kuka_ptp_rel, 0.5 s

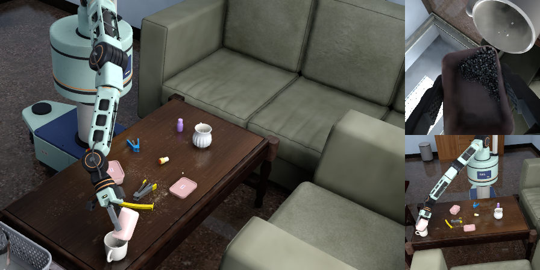R joints 37 100 -34 34 -44 -32 11, 694 -594 549, 80 -34 -50, -15 69 -71, 66. Torso joints 7. Camera 1422 -1425 1696, -41 71 -58, 83 56 9

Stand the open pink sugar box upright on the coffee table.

PTP_REL {A1 -4.19, A2 -1.80, A3 -8.54, A4 0.58, A5 -23.32, A6 1.53, A7 18.58}
GRIP(57.0)
